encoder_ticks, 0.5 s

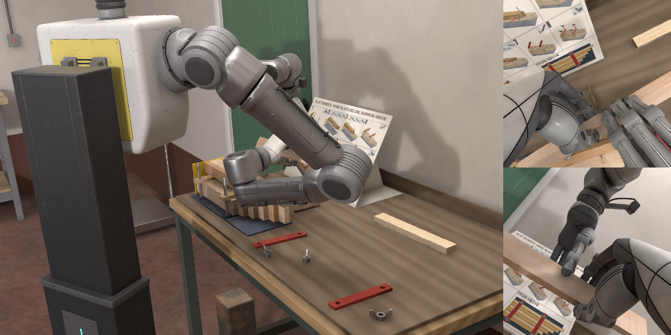R joints 23 43 -80 115 -62 -97 107, 515 -185 217, 80 -17 -57, 54 -19 82, 33, tips 14 25 134, 24 75 135, 6 74 136, -11 74 132. L joints 78 13 -77 85 77 -81 70, 546 -151 226, -57 11 -81, -77 27 58, 13, tips 16 -35 134, 25 -64 135, 6 -64 135, -11 -64 131. Torso joints 889. Base. Camera -906 -996 716, 79 54 -31, 54 -84 -8
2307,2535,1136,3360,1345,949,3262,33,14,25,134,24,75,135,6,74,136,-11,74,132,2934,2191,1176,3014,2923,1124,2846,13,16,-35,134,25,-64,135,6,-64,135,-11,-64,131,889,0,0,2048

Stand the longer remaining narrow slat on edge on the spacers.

2292,2543,1132,3398,1327,932,3238,42,13,21,134,24,79,135,6,79,136,-11,80,132,2935,2190,1177,3015,2923,1123,2847,0,17,-53,128,23,-54,132,7,-60,133,-11,-61,130,889,0,0,2048
